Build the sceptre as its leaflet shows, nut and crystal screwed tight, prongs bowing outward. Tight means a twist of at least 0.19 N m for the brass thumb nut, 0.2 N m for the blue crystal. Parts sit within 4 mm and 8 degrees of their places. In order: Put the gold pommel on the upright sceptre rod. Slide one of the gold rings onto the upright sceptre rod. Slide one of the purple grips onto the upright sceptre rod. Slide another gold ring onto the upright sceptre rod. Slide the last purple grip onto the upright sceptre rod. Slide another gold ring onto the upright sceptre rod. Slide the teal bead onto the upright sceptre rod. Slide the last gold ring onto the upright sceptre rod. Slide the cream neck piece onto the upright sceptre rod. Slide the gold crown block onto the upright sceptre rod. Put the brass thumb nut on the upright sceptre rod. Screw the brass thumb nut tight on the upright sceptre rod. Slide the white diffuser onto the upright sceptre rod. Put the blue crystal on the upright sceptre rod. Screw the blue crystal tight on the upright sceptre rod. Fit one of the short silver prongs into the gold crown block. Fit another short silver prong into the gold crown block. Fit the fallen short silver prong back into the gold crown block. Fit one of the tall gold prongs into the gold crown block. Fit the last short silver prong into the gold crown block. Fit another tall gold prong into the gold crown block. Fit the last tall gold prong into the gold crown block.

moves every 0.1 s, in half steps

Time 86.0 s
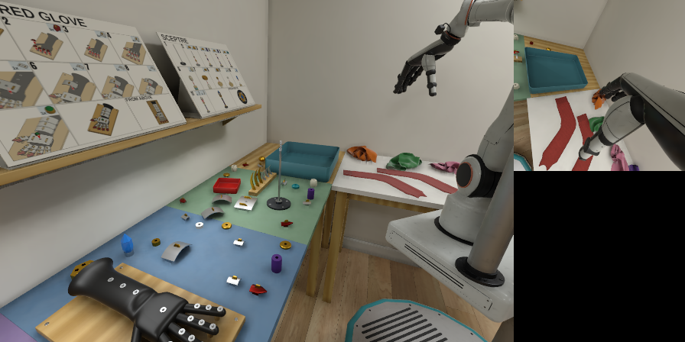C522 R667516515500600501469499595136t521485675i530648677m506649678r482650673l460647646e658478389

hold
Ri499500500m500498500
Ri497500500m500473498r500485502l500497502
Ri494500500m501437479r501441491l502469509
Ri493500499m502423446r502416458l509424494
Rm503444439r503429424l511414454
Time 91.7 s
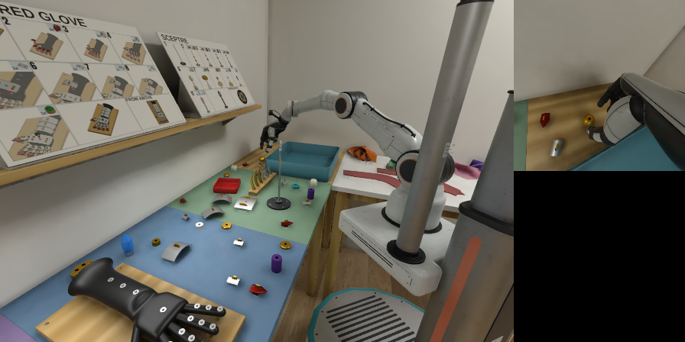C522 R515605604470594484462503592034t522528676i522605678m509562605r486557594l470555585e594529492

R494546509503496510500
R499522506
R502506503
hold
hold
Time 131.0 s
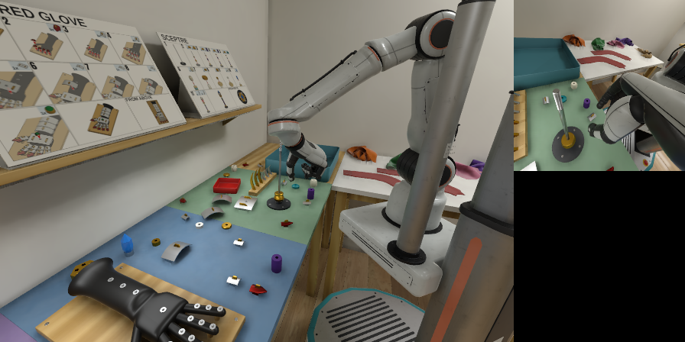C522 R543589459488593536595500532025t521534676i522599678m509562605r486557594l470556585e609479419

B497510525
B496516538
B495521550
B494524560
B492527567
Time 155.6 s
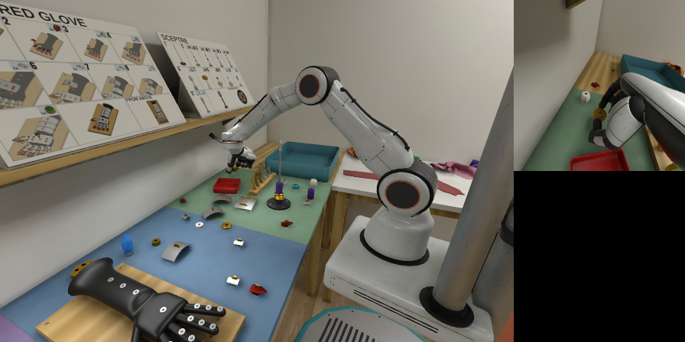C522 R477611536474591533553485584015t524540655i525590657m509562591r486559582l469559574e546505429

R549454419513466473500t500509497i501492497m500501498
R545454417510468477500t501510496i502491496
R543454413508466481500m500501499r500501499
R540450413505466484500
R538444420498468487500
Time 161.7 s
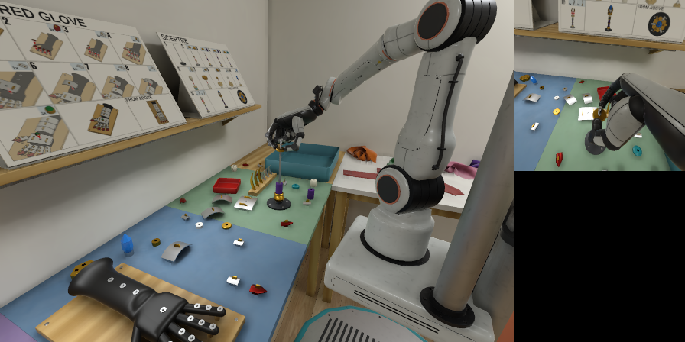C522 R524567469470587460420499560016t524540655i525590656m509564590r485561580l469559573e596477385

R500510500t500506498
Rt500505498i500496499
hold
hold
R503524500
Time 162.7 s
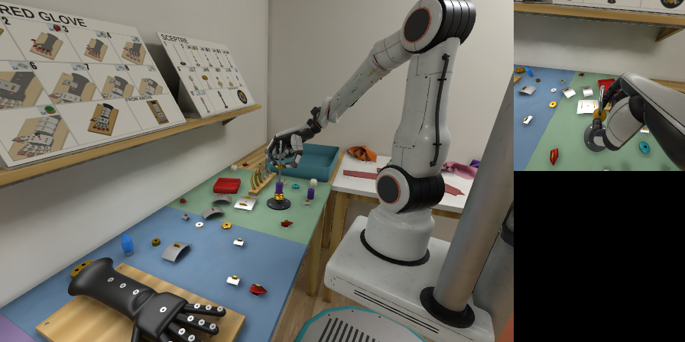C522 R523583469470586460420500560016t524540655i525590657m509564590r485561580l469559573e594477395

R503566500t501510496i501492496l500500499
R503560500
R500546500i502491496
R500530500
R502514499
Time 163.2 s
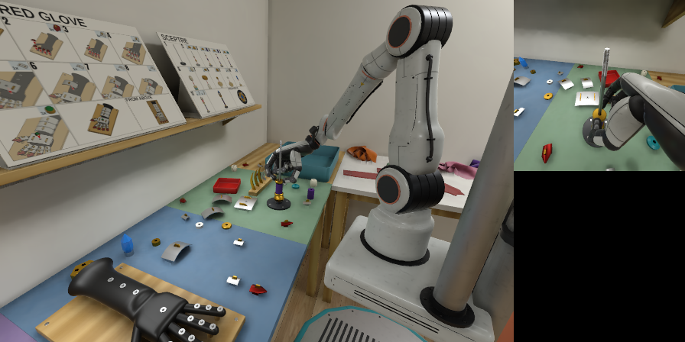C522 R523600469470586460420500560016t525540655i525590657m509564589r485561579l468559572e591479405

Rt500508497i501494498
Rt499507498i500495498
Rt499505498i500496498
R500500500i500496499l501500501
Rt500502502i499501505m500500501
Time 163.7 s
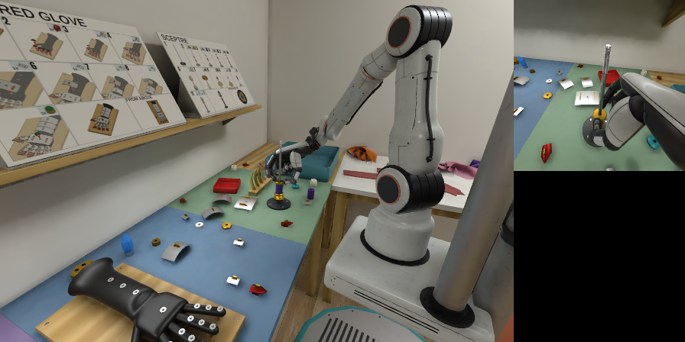C522 R523600469470587460420500560016t524540655i525590657m509564589r485561579l468559572e591479404

Rt501491515i497521519m500499505r500499502l501499501
Rt495467522i494545521m500497510r500498506l501498503
Rt496451517i499548512m500499512r501495507l501498504
Rt500457506i501535500m500499511r500498506l501499507
Rt501475499r500499504l501499505
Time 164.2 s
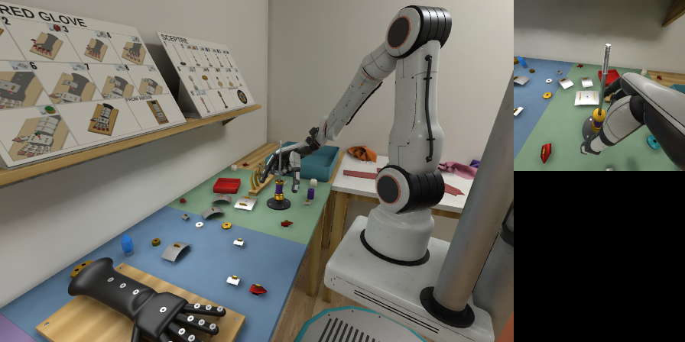C522 R523601469470587460420500560092t522490677i521645677m509562604r486557587l469557578e591479405

Rr500500503
Rr500500503l500500502
Rr500500503l500500502
Rr500500503l500500502
Rr500500503l500500502
R510498510t500510502i500489502r500500503l501499503
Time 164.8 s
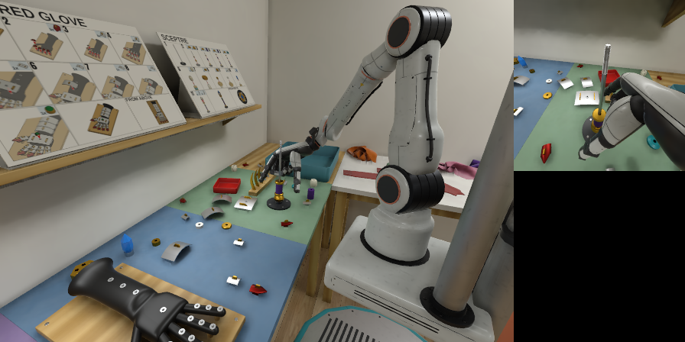C522 R523600469470587460420500560099t522485675i522648676m509561605r486557592l469556582e591479404

R528494531t500516502i500483502
R550492550502498499500t499516501i499484501
R572494556503496498500t499511500i500488500
R587500550505494496500t499509500i500489500
R598512534507492492500t500512500i500488500
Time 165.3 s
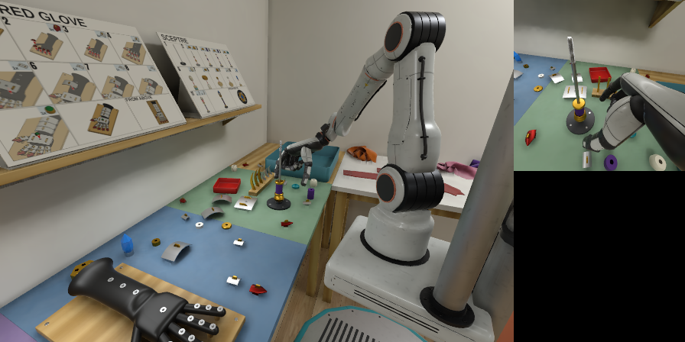C522 R539599481471588462419499558067t521505677i521625678m509561605r486557594l470555585e594480411

R598522522510492490500t500511500i500488500
R589528519511492492500t500509500i500489500
R575528514510492493500t500509500i500488500
R556524511505494494500t500509500i500488500
R535516507t500509500i500489500
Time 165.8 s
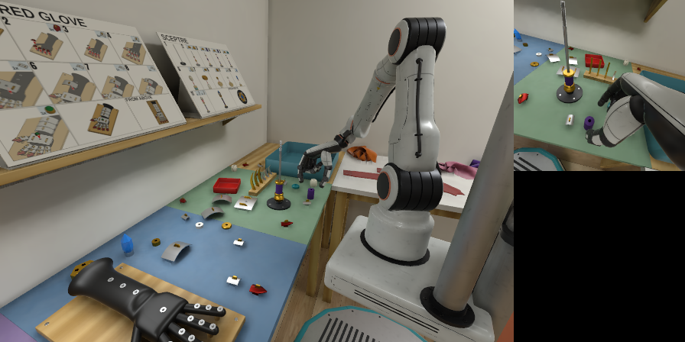C522 R561606487478592468415499553042t521521677i521606678m509561605r486557594l470555585e599482417

R514506502502498496500t500510500i500494500
Rt500510500i500496500
Rt500505499i500493499r500500499l500500499
R499500498i500499500l501500500
Rt500502499i500498499l501500500
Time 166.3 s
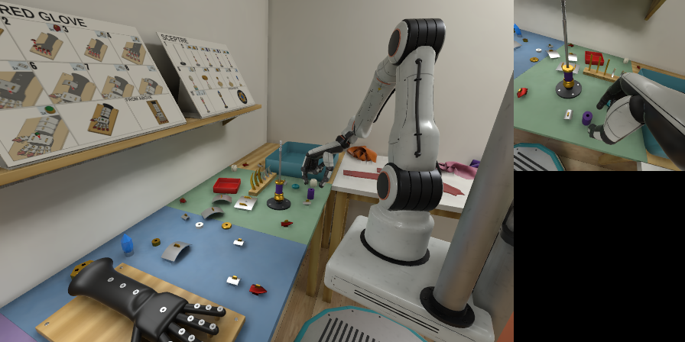C522 R563607487480593469415500552027t521531676i522598678m509561605r486557594l470556584e599482417

R499500498t500501500i499502500
R493506488t500502500i500498500
R488514477t501506499i501493499m500500497r500500497l500500497
R486524475t501511498i501488497m500499495r500500496l500500496
R488530481t500500501i499503501m500501501r500500501l500500501
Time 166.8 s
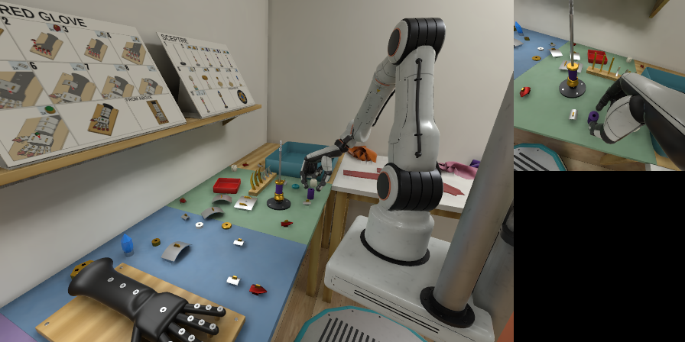C522 R561611483480593469415500552014t522540675i523589676m509561601r486557591l470556581e598482416

R493530490m500501503
R497528492i499509502m500500503
R500516497m499500502
Rt500499500
R500498500500502500500
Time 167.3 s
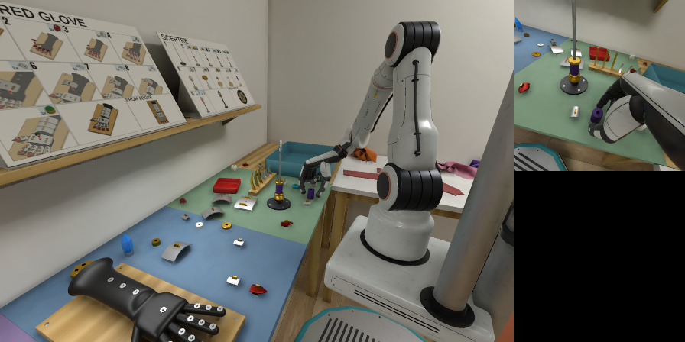C522 R560616482480593469415500553025t521534677i522599678m509561606r486557594l470556585e598483420

hold
hold
Rt500503500i500497500
Rt500506500i500494500
hold
Rt500505500i500494500
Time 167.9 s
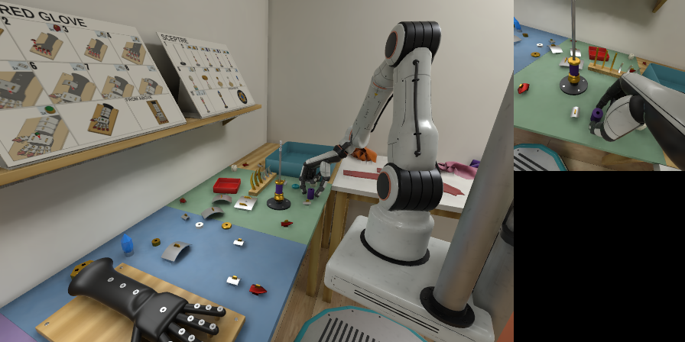C522 R560616482480593469415500553017t521540677i522594678m508561606r486557594l470556585e598483419

Rt500505500i500494500
Ri500494500
Rt500504500i500493500
Rt500502499i500495499
Rt501509497i501490496m500500497r500500497l500500497
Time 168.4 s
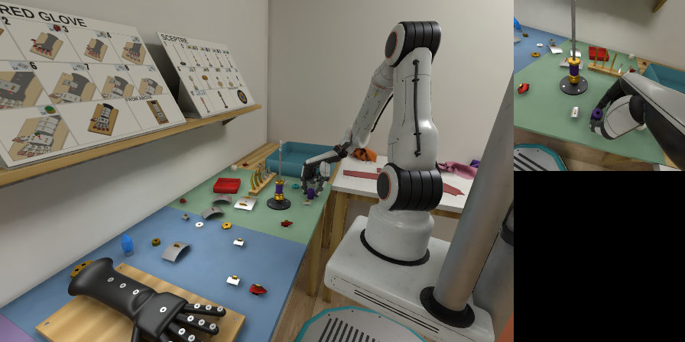C522 R560616482480593469415500553011t521542677i522588679m508561606r486557594l470556585e598483419

Rt501516495i502485494m500499495r500500496l501500496
Rt501519495i502484495r500500496
Rm500500495r500500496l501501496
Rt502518495m500500495r500500496
Rr500500496l501501497
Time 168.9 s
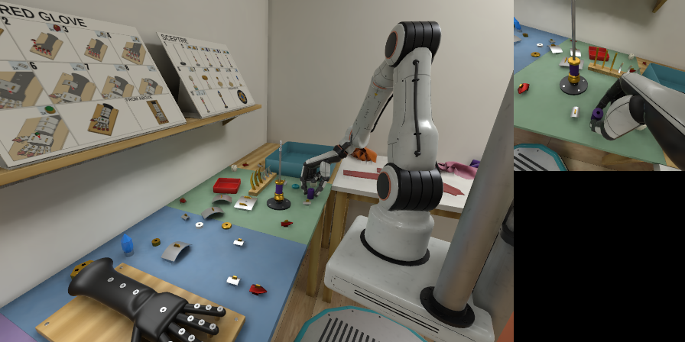C522 R560616482480593469415500553009t521544676i522588678m509562598r486557587l470557579e598483419

Rm500500496r500501496l500501497
R499496498m500500496r500501496l500501497
R496476498
R492450499m500500496r499501496l500501497
R485424496
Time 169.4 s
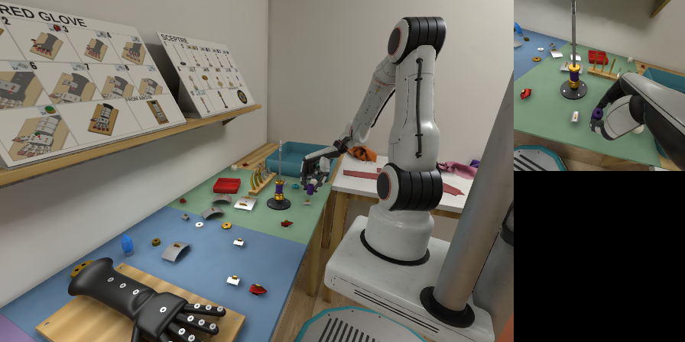C522 R559609482480593469415500553009t521544676i522588678m509562593r486558582l470558574e598481415

R479410496m500501497r499501497l500501498
R474400495500500500500m500501497r500502498l500501499
R471400494
R471402494t502516495i503483494m500502498r500502499
R468402494498500501500
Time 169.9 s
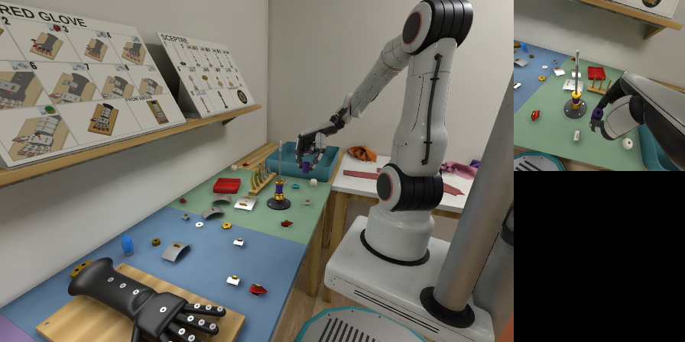C522 R551583481480593470416500554010t521544676i522588678m509564589r486560579l469559572e596477397

R465402493
R464406492
R462408489498500501500
R456410485
R447414479
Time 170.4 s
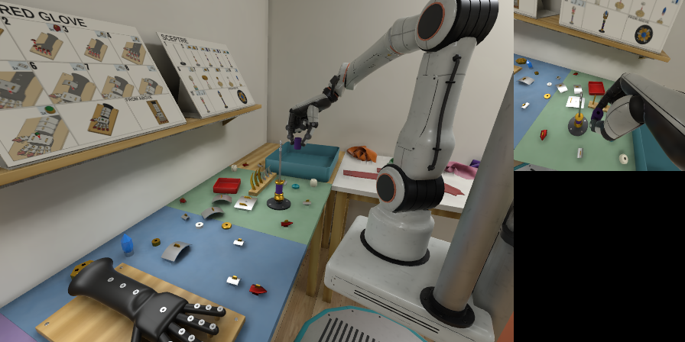C522 R540557477480593470416499554011t521544676i522587678m509564588r486560579l469559572e596477384

R442424476
R437438472
R441458471498498501500
R453484477
R471504484
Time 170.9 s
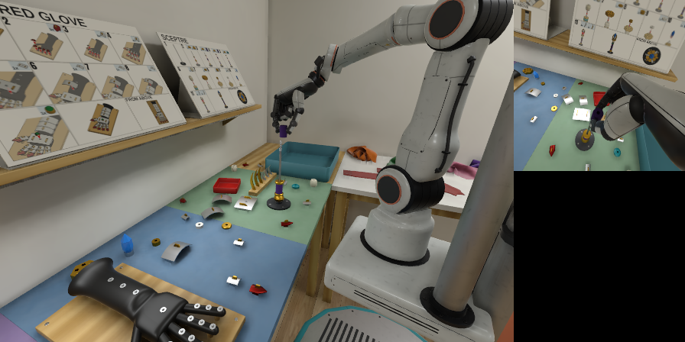C522 R526546470481593469415500553011t521544676i522587678m509564588r486560579l469559572e598477379

R487510492
hold
hold
hold
hold
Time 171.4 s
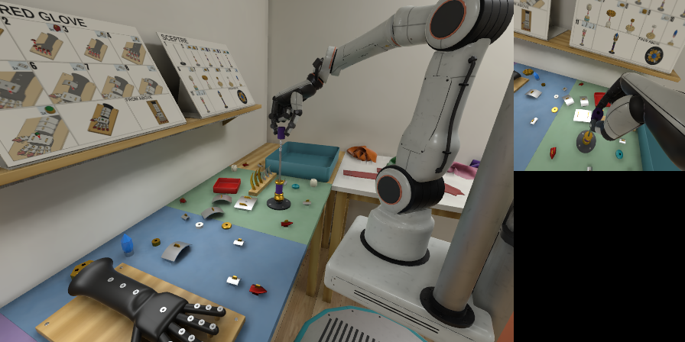C522 R525547470480593469415500553011t521544676i522587678m509564588r486560579l469559572e598477379

R500502500
R499504498
R500506497
R500504497
R500506500
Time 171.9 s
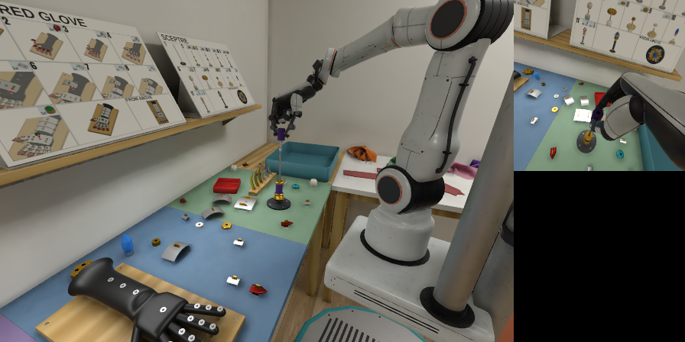C522 R524548469480593469415500553011t521544676i522587678m509564588r486560579l469559572e598477379

R500508500
R500510500
R502510499
R502510499
R500510500
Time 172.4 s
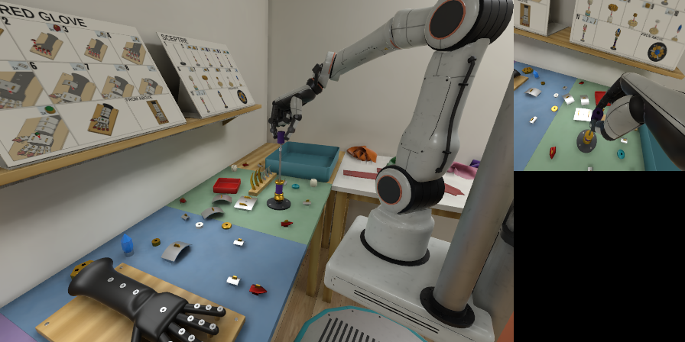C522 R524551470480593469415500553011t521544676i522587678m509564588r486560579l469559572e598477380

R500508500
R500508500
R502508499
R502510499
R500510500
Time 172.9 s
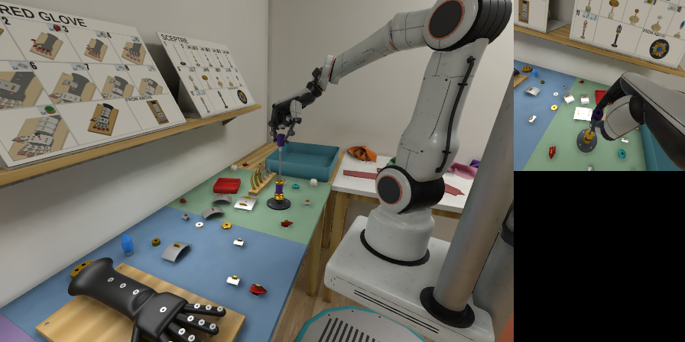C522 R524554470480593469415500553011t521544676i522587678m509564588r486560579l469559572e598477380

R500510500
R502510499
R502510499
R500508500
R500508500
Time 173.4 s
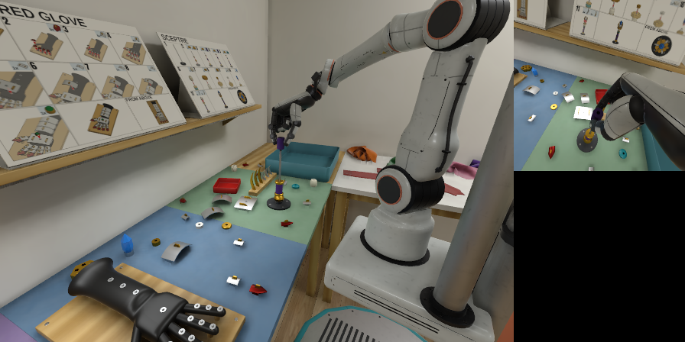C522 R524557470480593469415500553011t521544676i522587678m509564588r486560579l469559572e598477381

R500510500
R502510499
R502510499
R500508500
R500510500t502517495i502485495r499501500
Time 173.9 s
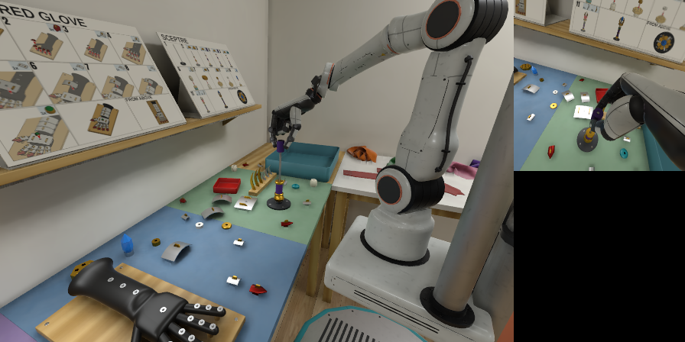C522 R524560470480593468415500553011t521544676i522587678m509564588r486560579l469559572e598477381

R500510500
hold
hold
hold
R502522499
R502544499
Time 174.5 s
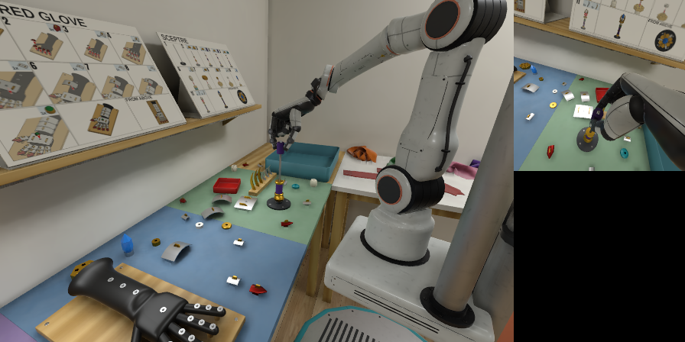C522 R524561470480593469415500553011t522544676i522588678m509564588r485561580l469559573e598477382

R500560500
R500566500
R500570500
R500568500
R500562500
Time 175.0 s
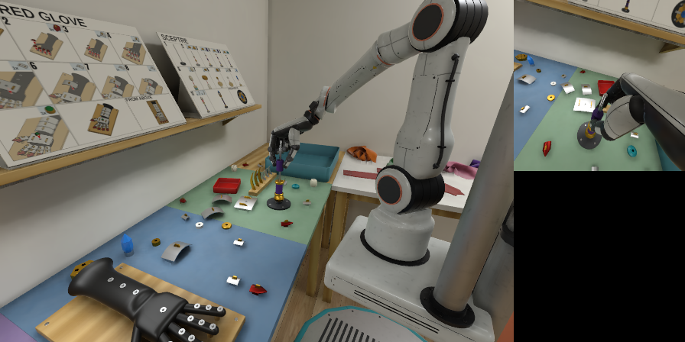C522 R524581470480593468415500553011t522544676i522587677m509564588r485561580l469559573e595477389

R502552499
R500540500
R500526500
R500510500
R502502499t501515496i502486496
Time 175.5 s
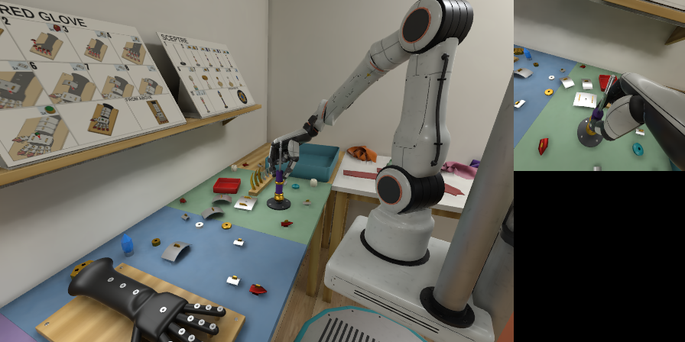C522 R524590470480593468415500553011t522544676i522587677m509564588r485561580l469559573e594477394

Rt501514497i502488497
R500500500t501512497i502490497
Rt501509498i501492498r500501499l500500499
Rt500502500i499502501m500499501
Rt499482504i498524504m500500503r500499502l501500500
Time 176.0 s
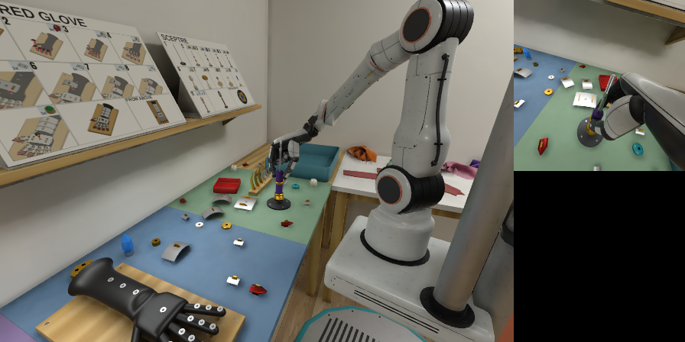C522 R524590470480593469415500553012t522543676i522589678m509564588r485561579l468560572e594477394

Rt499461503i498534503m500498509r500500505l501499502
Rt499451500i499542500m500496511r500495508l501497507
Rt501462496i501534496m500499512r500498506l502496508
Rt501477496i502524496m500500509r500499504l501498509
Rt501489497i502514496r500500503
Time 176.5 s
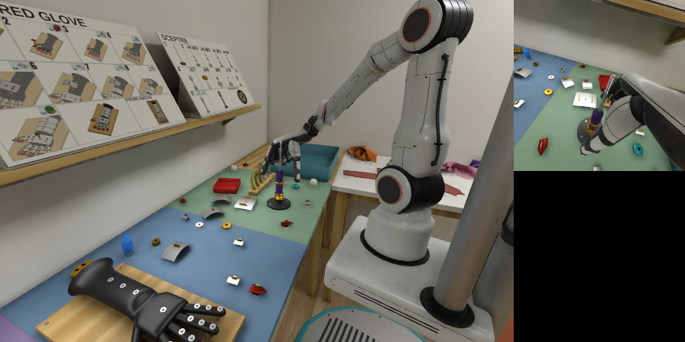C522 R524590470480593469415500553091t521490677i521642678m509562603r486558588l470555581e594477394

Rr500500503l500500503
Ri500503499r500500503l501500502
Rr500500503
Rr500500503
Rr500499502
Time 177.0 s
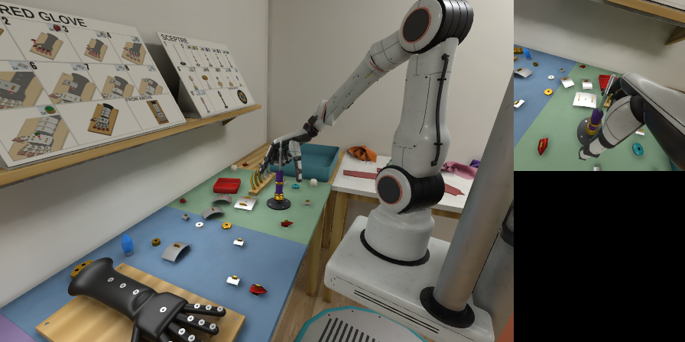C522 R524590470480593469415500553098t522485675i522648676m509562606r486558593l470556585e594477394

Rr500499502
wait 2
R511486522497498500500t500508502i500497501
R520468540494496499500t500514502i500492502
R504440532488490494500t500516501i500488501
R478416504482484489500t500511500i500489500
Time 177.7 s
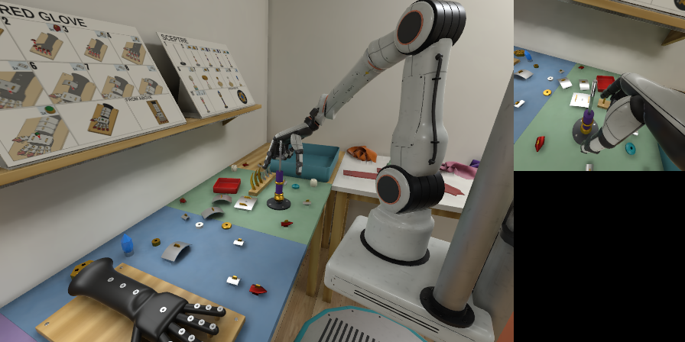C522 R527586475481592466414502551084t522495677i522640679m509562606r486557594l470556585e593478398

R456410475480482487500t500509500i500493499
R447418455483484490500t499511500i499492499
R442430439487488492500t499512500i499488500
R439442428491490494500t500510500i500488500
R436458418t500509499i500488500
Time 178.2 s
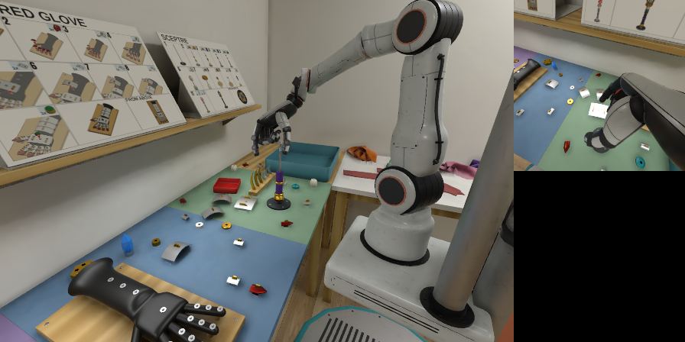C522 R513563462496587451409517537056t521514677i521621678m509562606r486557594l470556585e591477396

R436470413500498500500t500509495i500488494
R436478411502500503500t500509490i500488488
R436486411506502505500t501509483i502488480
R436494411506504505500t501505488i502493487
R436496408508506507500t501504491i501497491
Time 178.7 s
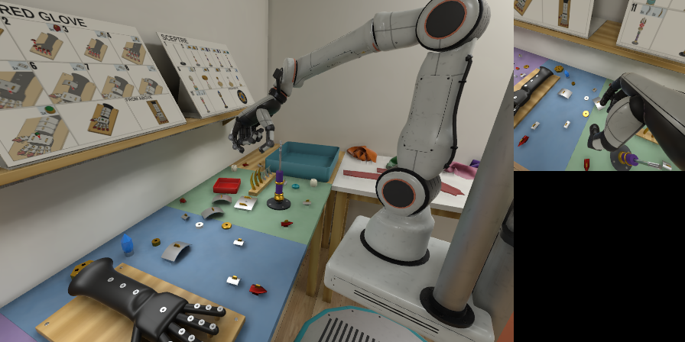C522 R495559438496589454409515538031t522529661i523601659m509562606r486557594l470556585e598477385

R436502411510506507500t501504495i500498497
R437506412510506507500t501504495i500499498
R433512410510506507500t502502497
R434514412512506506500t501500498
R436518413510504507500t500500499
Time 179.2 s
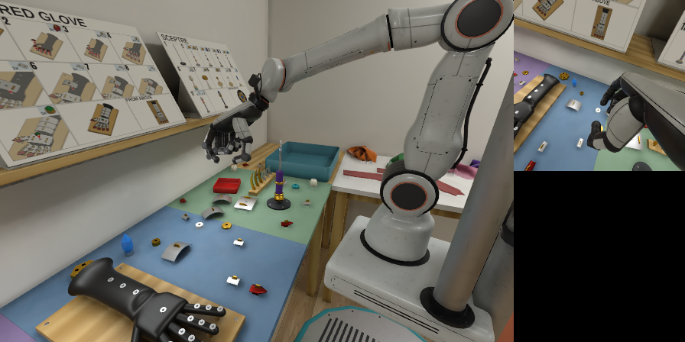C522 R479561417491592462410509542027t524533655i523600656m509562606r486557594l470556585e604477383

R437520412509502506500t499500500
R438524414508500504500
R438524414507498502500
R437528415504496502500
R434530415504496502500
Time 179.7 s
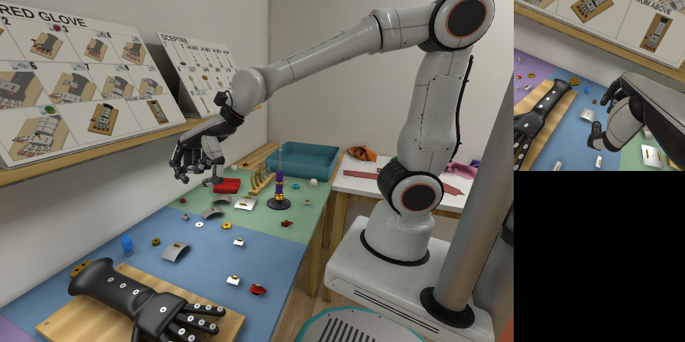C522 R459568392491595471410504542027t523533655i523600656m509562606r486557594l470556585e595477387

R435532419
R433534420501498502500
R432536426
R429536425
R428538427
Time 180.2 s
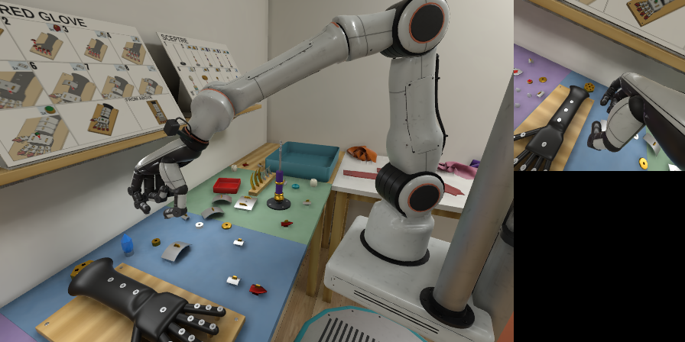C522 R441578370492596473409504541027t523533655i523600656m509562606r486557594l470556585e574480385

R427538429
R429540431
R430540433498498504500
R429544431496496505500
R428544434496496505500
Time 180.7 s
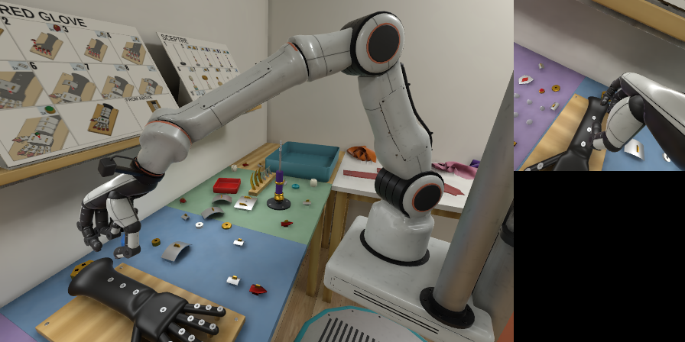C522 R421589351492596472408504539027t523533655i523600656m509562606r486557594l470556585e552489378

R428546437496496505500
R427548439495496506500
R426552441495496506500
R427552442496494508500
R425552443496494508500
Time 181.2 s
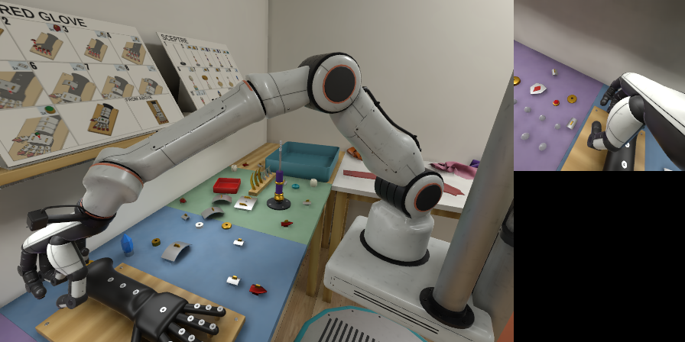C522 R400602334492595468406503534027t523533655i523600656m509562606r486557594l470556585e532506371

R428552447494496509500
R430550450493496508500
R438546457495496506500
R449536465496496508500
R465526476
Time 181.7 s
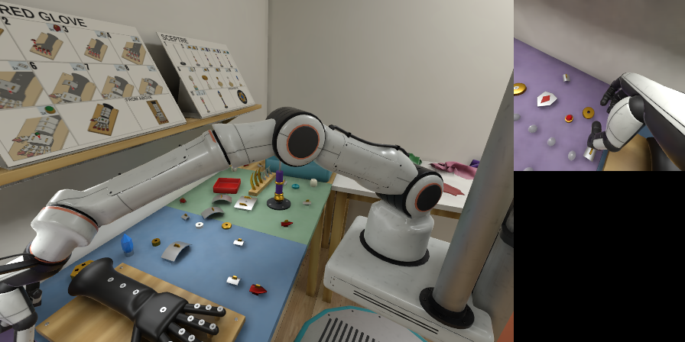C522 R383615321491593465404501529027t523533655i523600656m509562606r486557594l470556585e518529365

R482512489
R496504498498500504500
R501498502
hold
hold
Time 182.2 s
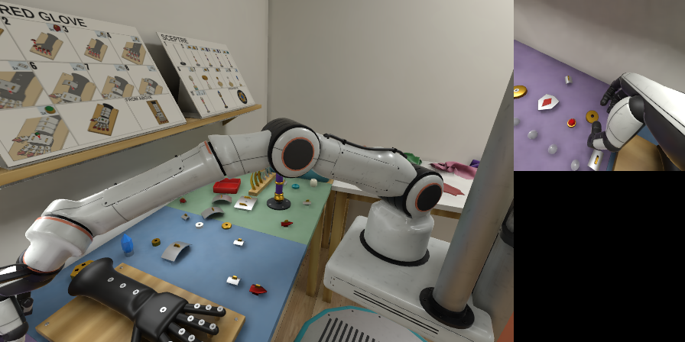C522 R380617319489593464404500529027t523533655i523600656m509562606r486557594l470556585e517533364

hold
R503496500
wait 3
R503498500
R500502497
R501504494
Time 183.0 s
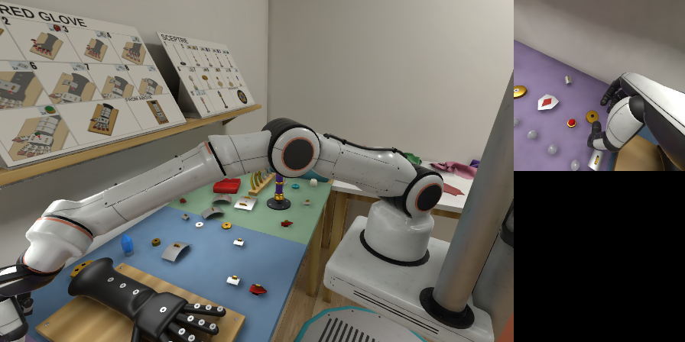C522 R380617319489592464404499529027t523533655i523600656m509562606r486557594l470556585e516533364

R501506494
R501506494
R501506494
R501504494
R501504494
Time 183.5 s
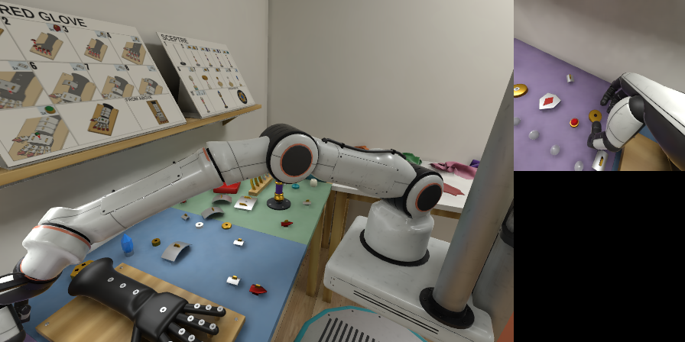C522 R379620317489593464404499529027t523533655i523600656m509562606r486557594l470556585e516535363

R501508494
R502508496
R502506496
R502504496
R502506496
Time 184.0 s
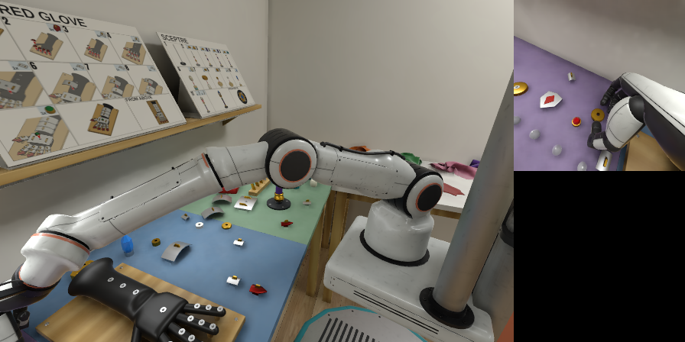C522 R379622316489593464404500529027t523533655i523600656m509562606r486557594l470556585e515538362

R502508496
R502508499
R502508499
R503496500
hold
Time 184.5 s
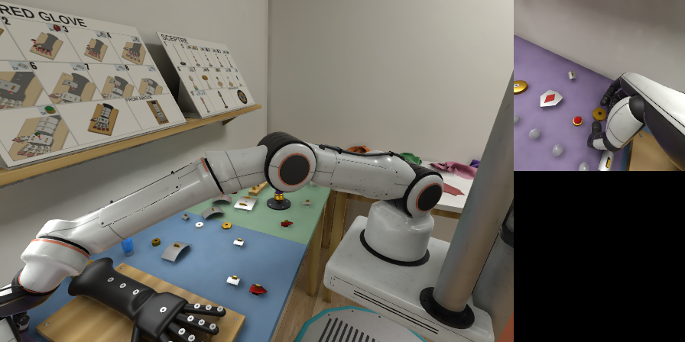C522 R379624315489593464404500529027t523533655i523600656m509562606r486557594l470556585e515539362

hold
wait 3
Rt500502500
Rt501507500i501495500
hold
Ri501495500
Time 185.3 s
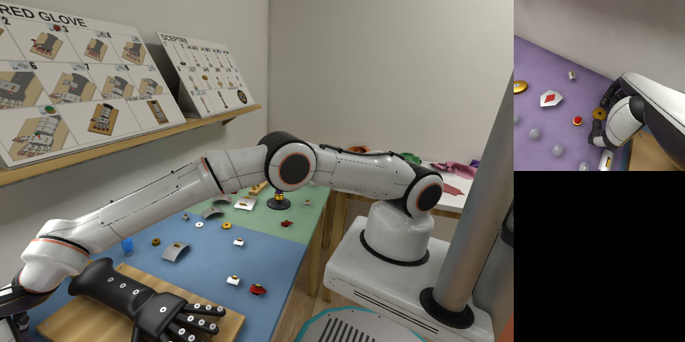C522 R379624315489593464404499529019t524539655i524596656m509562606r486557594l470556585e515539362

Rt500502500i500495500
Ri500495500
Rt500501500i500495500
Rt500498500i500499500
R503498500t500502499i500498499m500500498r500500498l500500499
Rm500500496r500500496l500500497
